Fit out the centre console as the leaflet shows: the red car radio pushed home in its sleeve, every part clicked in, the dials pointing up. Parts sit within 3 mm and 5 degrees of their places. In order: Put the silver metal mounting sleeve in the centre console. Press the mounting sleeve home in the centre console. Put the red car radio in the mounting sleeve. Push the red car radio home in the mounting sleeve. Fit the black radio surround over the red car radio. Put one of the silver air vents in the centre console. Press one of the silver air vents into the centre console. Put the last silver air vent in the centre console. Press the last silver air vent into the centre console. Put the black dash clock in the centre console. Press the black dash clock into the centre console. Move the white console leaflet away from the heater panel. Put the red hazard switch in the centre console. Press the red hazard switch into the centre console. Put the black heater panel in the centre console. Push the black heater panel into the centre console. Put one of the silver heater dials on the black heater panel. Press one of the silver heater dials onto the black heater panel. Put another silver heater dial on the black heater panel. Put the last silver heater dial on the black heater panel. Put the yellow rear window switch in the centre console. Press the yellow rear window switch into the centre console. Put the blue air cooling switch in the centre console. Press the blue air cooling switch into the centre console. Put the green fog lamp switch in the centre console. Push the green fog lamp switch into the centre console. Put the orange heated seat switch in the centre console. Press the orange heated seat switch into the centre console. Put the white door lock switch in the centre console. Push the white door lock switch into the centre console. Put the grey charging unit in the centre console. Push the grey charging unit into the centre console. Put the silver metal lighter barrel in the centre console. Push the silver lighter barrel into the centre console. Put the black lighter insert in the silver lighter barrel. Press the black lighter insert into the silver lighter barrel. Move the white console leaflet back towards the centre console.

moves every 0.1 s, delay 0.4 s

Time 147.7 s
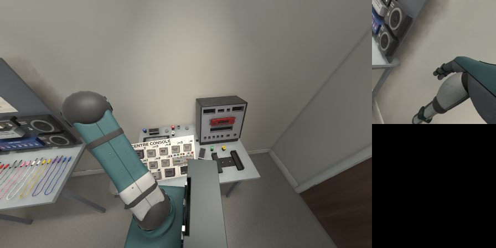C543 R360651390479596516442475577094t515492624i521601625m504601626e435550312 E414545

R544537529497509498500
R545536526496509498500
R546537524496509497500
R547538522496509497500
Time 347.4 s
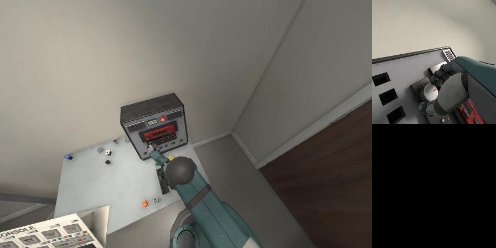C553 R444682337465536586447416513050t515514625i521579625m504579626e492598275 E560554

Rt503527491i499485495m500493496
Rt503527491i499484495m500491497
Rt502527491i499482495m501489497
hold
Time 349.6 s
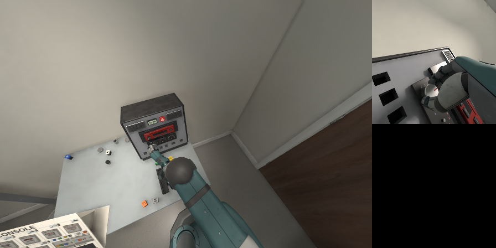C553 R443682338464533587449415511029t515525624i522568625m504569625e492601276 E560554

Rt500498500m501506500
Ri499507500m500498500
hold
R501499498m500496500
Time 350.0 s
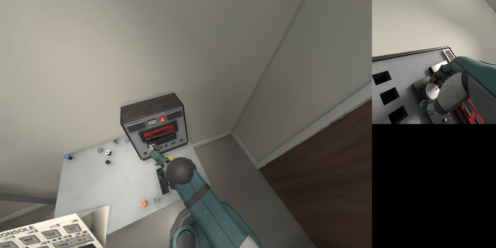C553 R443683338464533587449415511046t515516624i522577625m504578625e492601276 E560554

R504497492i500503500
R506496486i500497500
R507495484500499500500i500495500
R506496488
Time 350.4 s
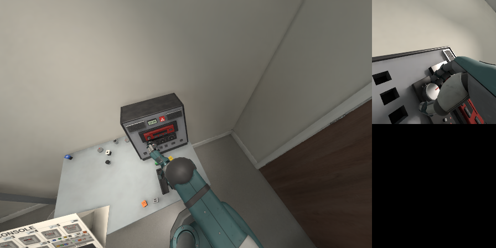C553 R443683338464533587449415511053t515514624i521582625m504581625e492601276 E560554

hold
hold
hold
hold
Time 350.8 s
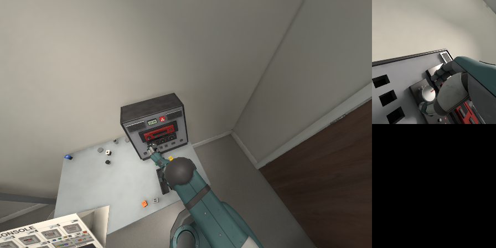C553 R445681333464533587448415510052t515514624i521582625m504579625e491599275 E560554

R504498492
R508495486
R512490488498500500500
R517486495496502499500
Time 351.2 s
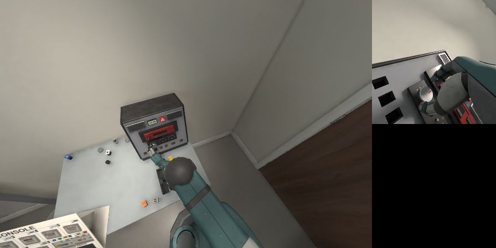C553 R446681332463533587448415510051t515514624i521580625m504579625e491598275 E560554

R525479505492504499500
R531473512488505499500
R537465514485507500500
R542461514483508500500
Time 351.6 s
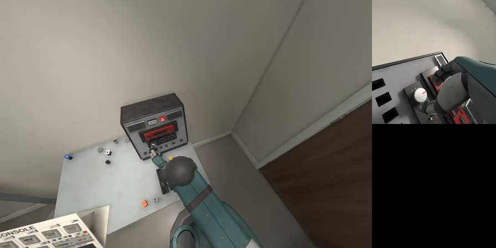C553 R450678328464535586448415512051t515514624i521580625m504579625e492595274 E560554

R545458512482509499500
R545458510483509499500
R543457511483510499500
R542456512484510499500
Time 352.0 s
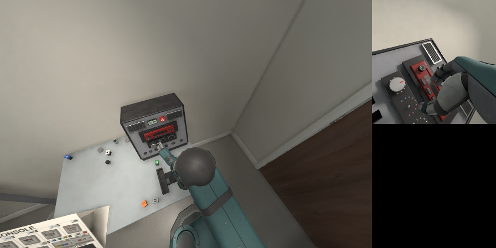C553 R464666332471551581449420532051t515514624i521580625m504579625e501577272 E560554

R541455513486510499500
R541455513487510500500
R542455512489511501500
R542456508490511503500
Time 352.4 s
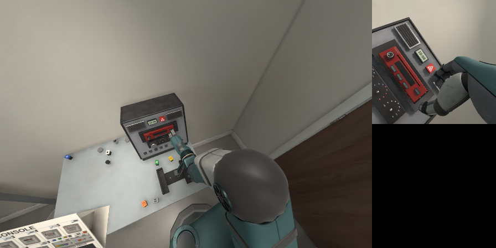C553 R482649336482570569454432557051t515514624i521580625m504579625e519551260 E560554

R542456503491512505500
R541455498492512507500
R542455492493513509500
R540459487495513510500
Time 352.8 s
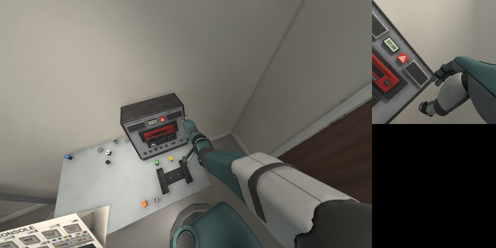C553 R499631341490581558465443574051t515514624i521580625m504579625e533536240 E560554

R526475490497509507500
R510491497
hold
hold
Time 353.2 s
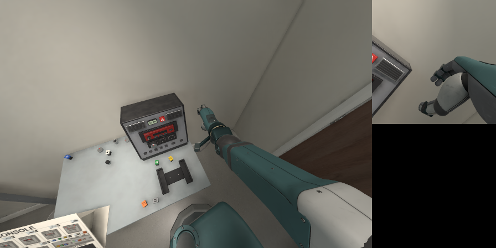C553 R516612338490586550486449585051t515514624i521580625m504579625e541530220 E560554

hold
hold
R500500500 B498500499
B493500496
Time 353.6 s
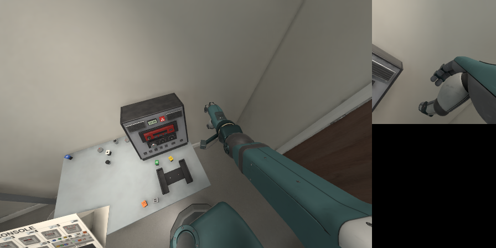C553 R520608336488587549493450586051t515514624i521580625m504579625e543530212 E560554

B485500492
B477500486
B469501481
B462501477
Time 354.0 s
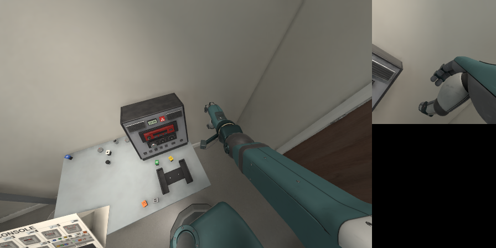C553 R520608336489586549492450586051t515514624i521580625m504579625e543530213 E560554

B455501475
R500500499 B448501472
B443502468
B438502466
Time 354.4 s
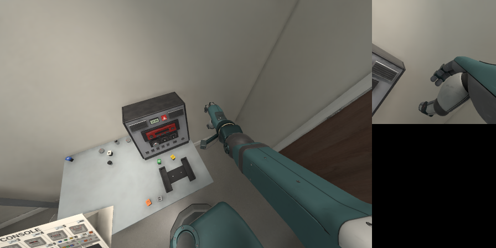C553 R520608336489586549492450586051t515514624i521580625m504579625e544530214 E560554

B434502465
B431503463
B429503461
B427503462
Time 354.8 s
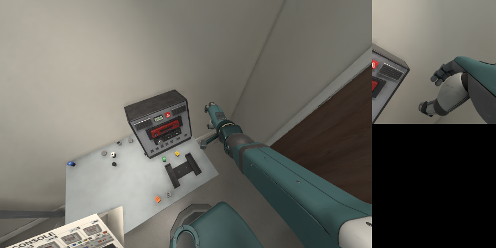C553 R520608337489586549492450586051t515514624i521580625m504579625e546530215 E560554

B427503463
B428503462
R501500501 B428503463
B431503464
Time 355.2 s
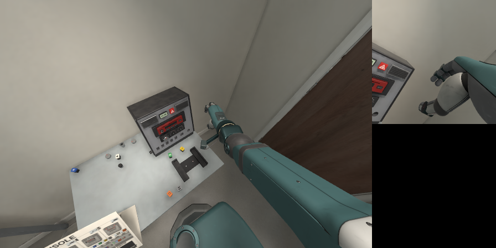C553 R520608336489586549493450586051t515514624i521580625m504579625e546530215 E560554

B434502466
B438502469
B444502470
B449502473
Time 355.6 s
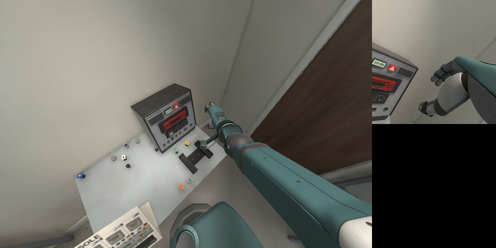C553 R520608337489586549492450586051t515514624i521580625m504579625e546530215 E560554

B455501477
B462501481
R500500500 B469501484
R501500501 B477501488
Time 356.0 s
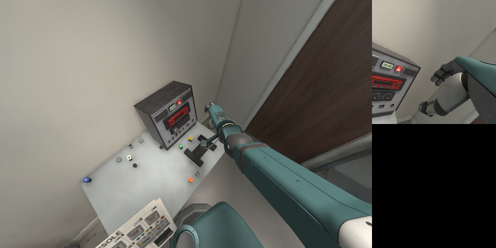C553 R520608337489586549492450586051t515514624i521580625m504579625e546530215 E560554

B485500493
B493500497
B498500503
B501500513
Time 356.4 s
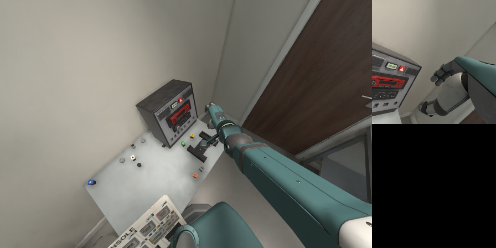C553 R520608337489586549492450586051t515514624i521580625m504579625e544530214 E560554

B501500525
R498500499 B500500537
B500500548
R499500500500500500500 B500500557
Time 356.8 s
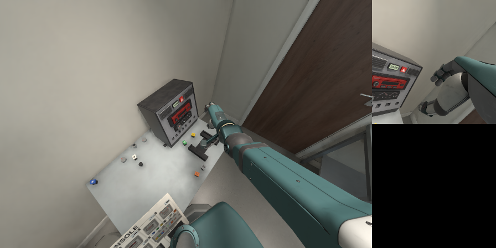C553 R520608337489586549492450586051t515514624i521580625m504579625e543530213 E560554

R500500500 B500500565
B500500572
R499499499 B500500577
B500500580
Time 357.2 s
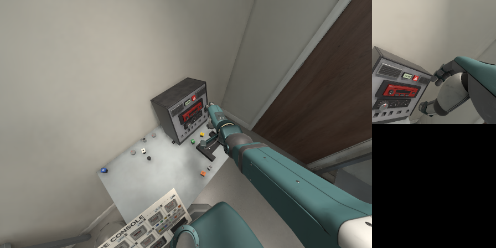C553 R520608337489586549492450586051t515514624i521580625m504579625e543530213 E560554

B500500580
B500500580
B500500576
B500500572
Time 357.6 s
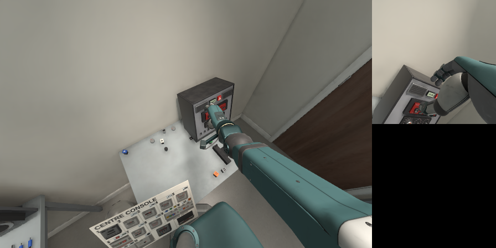C553 R520608336488586549492450586051t515514624i521580625m504579625e543530212 E560554

B500501566
B500501558
R500500500 B500501549
B499501538
